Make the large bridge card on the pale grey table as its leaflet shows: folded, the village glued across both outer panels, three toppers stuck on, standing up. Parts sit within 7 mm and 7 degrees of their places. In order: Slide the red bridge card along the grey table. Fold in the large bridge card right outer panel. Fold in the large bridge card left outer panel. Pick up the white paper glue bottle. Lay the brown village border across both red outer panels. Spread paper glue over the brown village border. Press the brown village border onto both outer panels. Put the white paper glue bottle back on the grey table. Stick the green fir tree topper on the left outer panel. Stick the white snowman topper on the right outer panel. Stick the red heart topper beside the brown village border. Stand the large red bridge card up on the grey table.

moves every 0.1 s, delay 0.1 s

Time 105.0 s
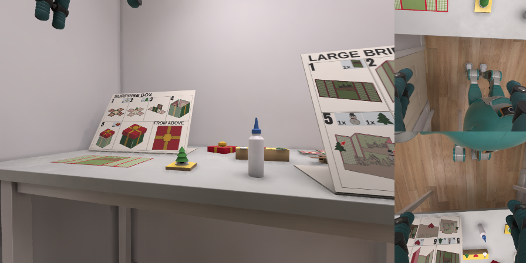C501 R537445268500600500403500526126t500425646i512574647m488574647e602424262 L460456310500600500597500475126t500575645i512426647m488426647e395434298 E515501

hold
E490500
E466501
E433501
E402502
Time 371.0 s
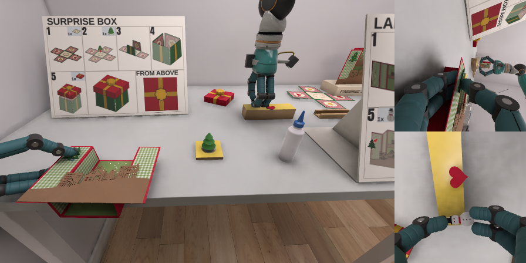C534 R544551362499600500503500400028t500476630i512519631m488522631e582454311 L440554308574526562520403516000t500509645i512492647m488491647e418540200 E476534

R500492500 L499500502500504501500
R500493500 L499500503500504501500
R500494500 L500500503500504500500
L500501502500504500500
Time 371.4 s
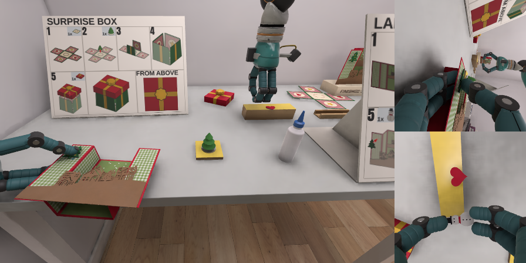C534 R544547362499600500503500400028t500476630i512519631m488522631e583452310 L440554309578526556522404515000t500509645i512492647m488492647e417538205 E476534

L500500502500504500500
L499500502500504500500
L500500503500503500500
hold
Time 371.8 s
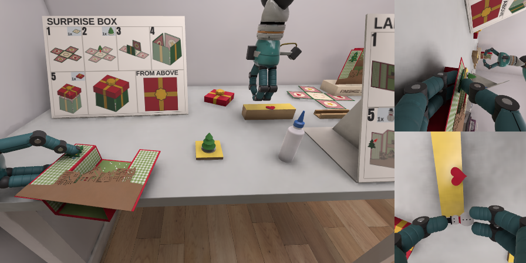C534 R544547362499600500503500400028t500476630i512519631m488522631e583452310 L440554310581526552522403514000t500509645i512492647m488492647e416536209 E476534

L500500501500501500500
hold
hold
hold
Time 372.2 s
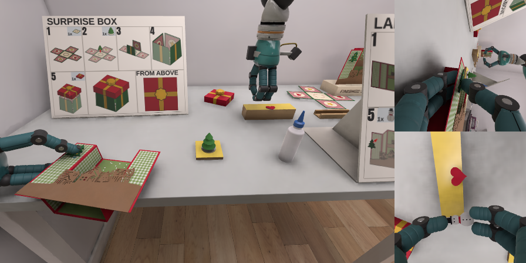C534 R544547362499600499503499400028t500476630i512519631m488522631e583452310 L440554310582526551522403513000t500509645i512492647m488492647e416535210 E476534

Lt500497499i500502499m500502499
L500499500t500501500i500501500m500501500
Lt500502500i500499500m500498500
Lt500503500i500497500m500497500
Lt500503500i500496500m500496500
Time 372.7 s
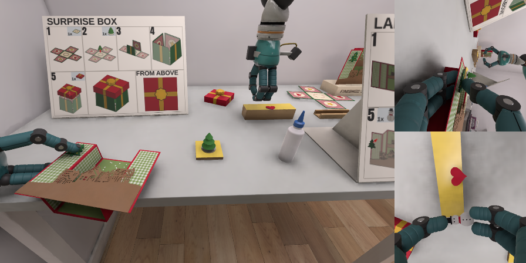C534 R544547362499600499503499400028t500476630i512519631m488522631e583452310 L440554310582526551523403513004t500511646i512491647m488490647e416535210 E476534

Lt500508500i500491500m500492500
hold
hold
hold
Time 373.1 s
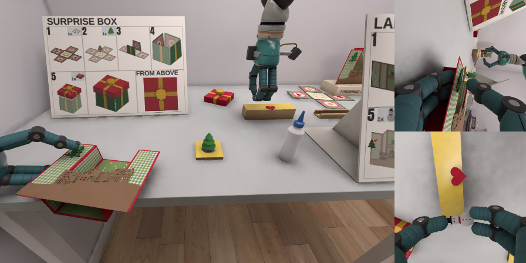C534 R544547362499600499503499400028t500476630i512519631m488522631e583452310 L440554310582526551523403513018t500518646i512483647m488483647e415535210 E476534

R496498499
R490496497
R483494494 L499500498500499500500i500500499
R478493492e488492501 L497500497500497500500
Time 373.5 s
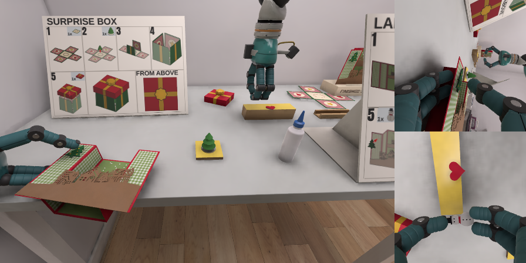C534 R540545361499600499503499400028t500476630i512519631m488522631e582451311 L440554310582526551522403513020t500519646i512482647m488482647e415536209 E476534

R474492490 L495500495500496500500
R471491488 L495499493500495500500
R470492486 L494500491499493500500
R470493486 L493500490500492500500
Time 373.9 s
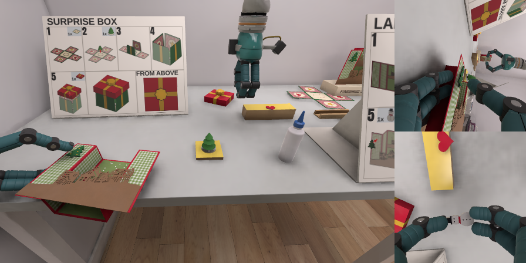C534 R528542356500600500503500400028t500476630i512519631m488522631e576448311 L438553307577527557521404516020t500519646i512482646m488482647e416538203 E476534

R471494486e482492501 L494500489500491500500
R471496485 L495499489500491500500
R471498483500501500500 L496499488500492500500
R472499482500503500500 L497499488501493500500
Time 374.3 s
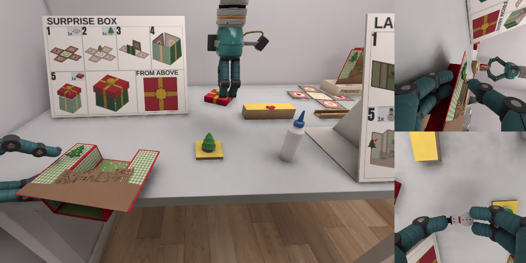C534 R515540349500600500502500400028t500476630i512519631m488522631e568445312 L435553303569527567519404518020t500519646i512482646m488482647e418541193 E476534

R472499482500503500500 L498500488501495500500
R471499482500503500500t500503498i500499500e479495499 L498499487500496499500
R472500480500504500500 L498500486500497499500
R472500479500505500500 L498501484500497500500
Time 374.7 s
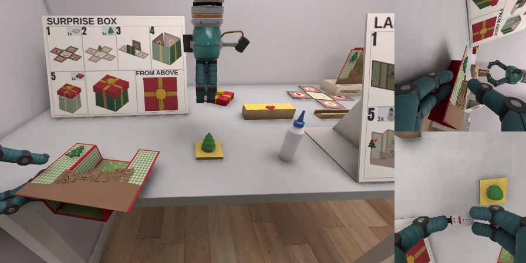C534 R503540341500600500497500400028t500476629i512519631m488522632e560443311 L434553297565526572518403519020t500519646i512482646m488482647e420543185 E476534

R473499479500504500500 L499500483500497500500
R474500478500504500500e479495496 L499500483500497500500
R475501476500504500500 L499500484500497500500
R476500476500504501500 L499500484500497500500
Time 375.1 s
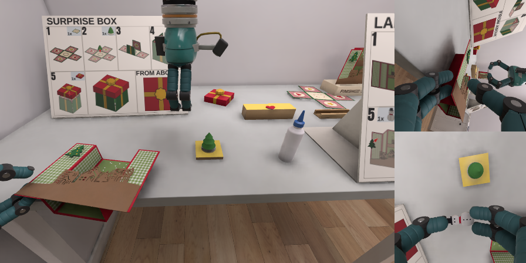C534 R492540333500600500491500400028t500476629i512520631m488522632e553442310 L433553291562526574517404520020t500519646i512482646m488482647e421544178 E476534

R479501475499504500500 L500501484500497500500
R480500475499504500500e481494494 L500500484500497500500
R482503472 L500500486500497500500
R484506469 L500500488500497500500
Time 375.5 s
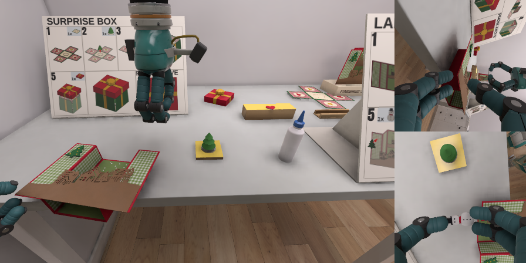C534 R483540322500600499485499401028t500476629i512520631m488522632e545441308 L433553284558527577516404521020t500519646i512482646m488482647e424544170 E476534

R486511468 L502500489500500500500
R488514471 L504499490500504500500
R492517480 L507500492500506500500
R495518489e487507497 L511500493500507500500
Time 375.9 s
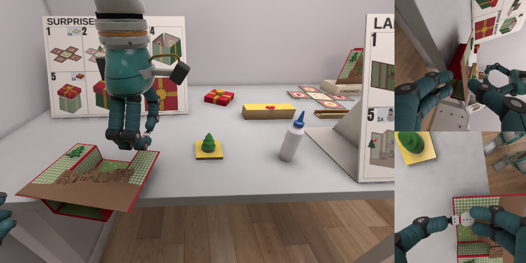C534 R477545309500600499485499401028t500476629i512520631m488522632e537441306 L434553280559527576517404521020t500519646i512482646m488482647e425544165 E476534

R497516496m500496498 L513500494500507500500
R499513499 L512499495500506500500
R500508499 L510500496500504499500
L507500498500503499500
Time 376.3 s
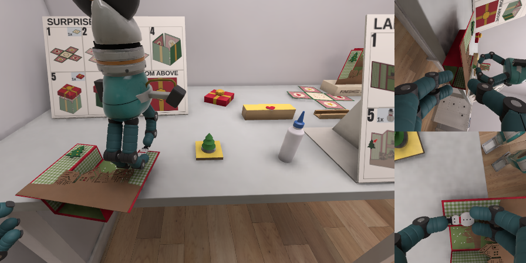C534 R476552307500600499485499401028t500476629i512519631m488522632e533445306 L440553277566526570518404519020t500519646i512482646m488482647e424543165 E476534

L504500499500502500500
hold
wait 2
R500501501
R500502501
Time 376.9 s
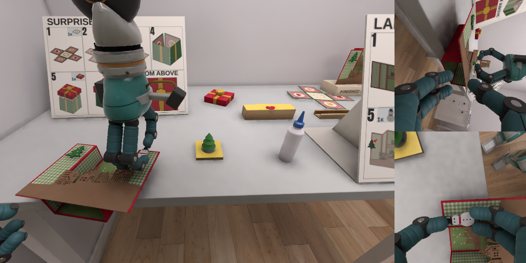C534 R476552307500600499485499401028t500476629i512519631m488522632e533445306 L441553276568526569519404519020t500519646i512482646m488482647e424543165 E476534

R500502500
R500503500
R501504500
R501504500
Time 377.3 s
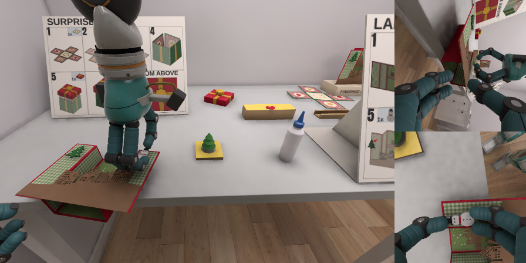C534 R476553307500600499485499401028t500476629i512519631m488522632e533446306 L441553276568526569519404519020t500519646i512482646m488482647e424543165 E476534

R500503500
R500503500t500502500
hold
R500502500
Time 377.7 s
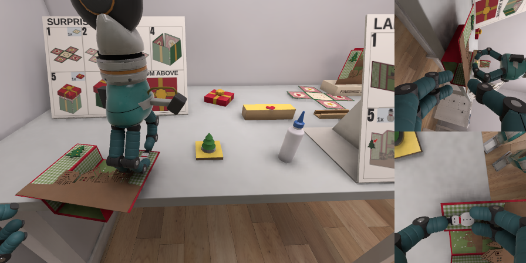C534 R476554308500600499485499401028t500476629i512519631m488522631e533446306 L441553276568526569519404519020t500519646i512482646m488482647e424543165 E476534

hold
hold
hold
hold
R500501500
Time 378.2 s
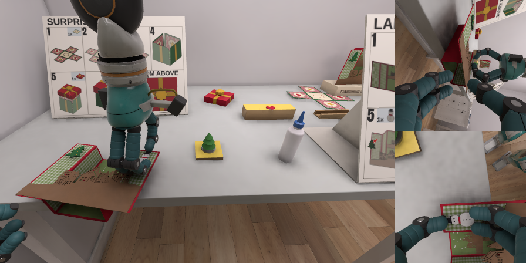C534 R476555308500600499485499401028t500476630i512519631m488522631e533447306 L441553276568526569519404519020t500519646i512482646m488482647e424543165 E476534

hold
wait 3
Rt500501499m500498499
Rt500501500i500499500m500499500
Rt500498500i500502500m500502500
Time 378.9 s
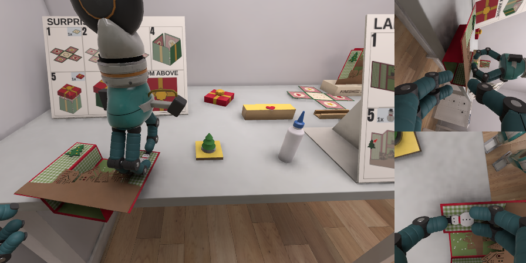C534 R476555308500600499485499401028t500476630i512519631m488521631e533447306 L441553276568526569519404519020t500519646i512482646m488482647e424543165 E476534

Rt500497500i500503500m500503500
Rt500495500i500505500m500505500
Rt500497500
Ri500503500m500504500
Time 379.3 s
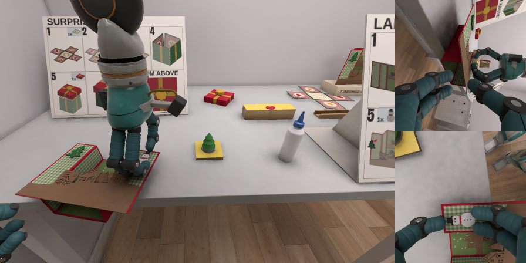C534 R476555308500600499485499401035t500472630i512523631m488525631e533447306 L441553276568526569519404519020t500519646i512482646m488482647e424543165 E476534

hold
Rm500502500
hold
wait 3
R501499500
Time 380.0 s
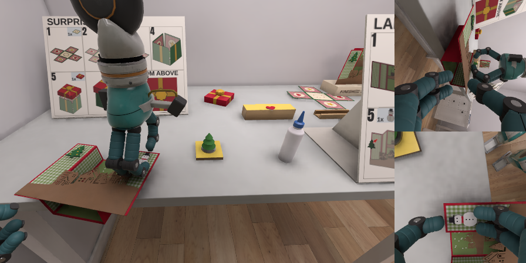C534 R476555308500600499485499401037t500471630i512524631m488527631e533447306 L441553276568526569519404519020t500519646i512482646m488482647e424543165 E476534

R501497500m500501501
R500495500i500502500m500500501
R500493499t500501500m500499500
R501489501
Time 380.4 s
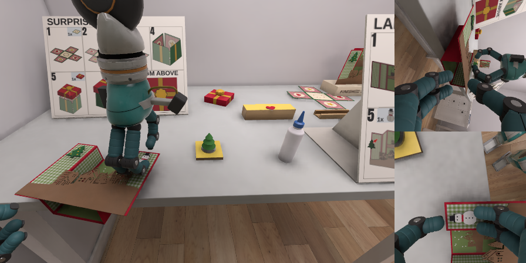C534 R477554307500600499485499401038t500471630i512525631m488528632e533446306 L441553276568526569519404519020t500519646i512482646m488482647e424543165 E476534

R507480511
R514473520i500500499e520483502
R519479524500499500500
R520488525500497500500
